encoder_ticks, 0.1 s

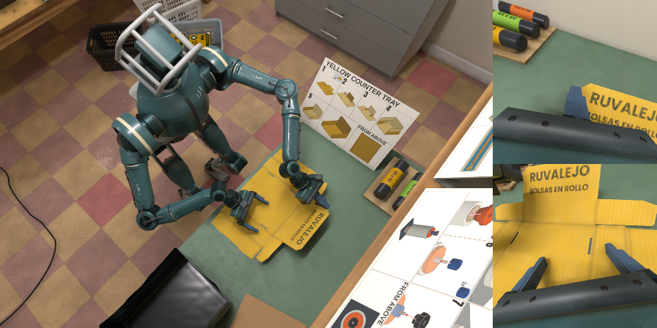R joints 40 32 -51 112 -158 68 39, 545 -85 818, 73 28 -62, 35 -94 0, 110. L joints 92 16 -108 70 -143 55 87, 719 98 877, 84 9 -53, 10 -99 0, 0. Torso joints 283. Base. Camera 774 -349 2038, -31 30 -90, 75 67 -4
2502,2417,1468,3327,245,2817,2497,110,3100,2230,815,2843,426,2674,3036,0,283,0,0,2048

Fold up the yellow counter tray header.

2497,2412,1456,3299,262,2822,2489,110,3124,2263,804,2947,342,2715,3121,0,282,0,0,2048
